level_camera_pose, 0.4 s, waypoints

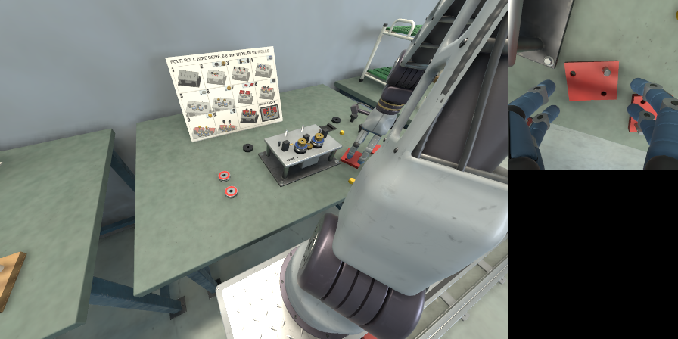R 374 392 448, 0 100 1, 66 0 75, 93, tips 19 -54 147, 18 55 147, -18 54 147, -18 -55 147. Base. Head -24 48. Camera 443, 0 74 67, 100 0 0
R594598362500600501566500575093t500500500i500500500m500500500r500500500 B500500500 E500500

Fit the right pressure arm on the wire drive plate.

R594607362500600501566500575093 E499500
